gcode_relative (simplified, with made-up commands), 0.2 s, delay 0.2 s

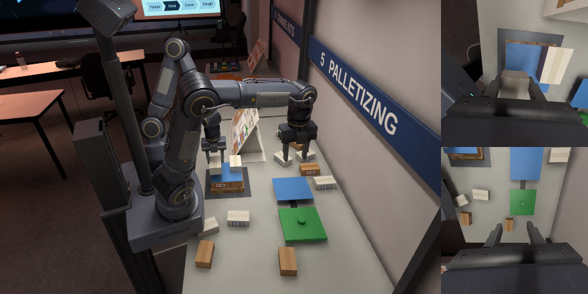R 467 -277 361, 0 -1 -100, 97 -24 0, 53. L 293 92 142, 1 0 -100, 95 -33 1, 54. Base. Camera 21 -894 919, 24 79 -57, 94 -34 -7

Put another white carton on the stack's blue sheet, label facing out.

T2 G91 G1 X0.2 Y-0.7 Z-15.4 A0.0 B0.0 C0.0 S43.8
